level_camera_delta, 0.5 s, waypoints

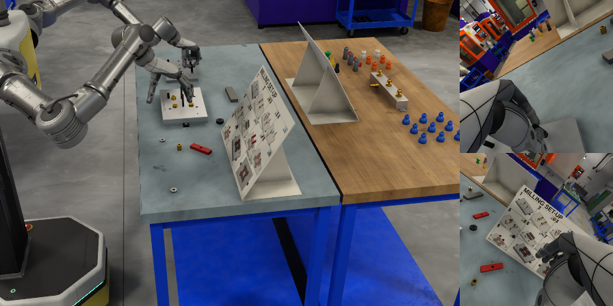R -188 775 1525, 0 100 0, 99 0 17, 104, tips 9 -10 133, 25 112 135, 7 113 135, -11 113 131. L -166 989 2247, 5 100 2, -87 5 -49, 0, tips 18 -40 122, 19 -61 124, 7 -47 75, -10 -44 67. Base. Camera 1035, 0 54 84, 100 0 0

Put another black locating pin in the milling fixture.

R500500500500500500500 L510461400500531500501t500494499i501505498m500500496r500499496
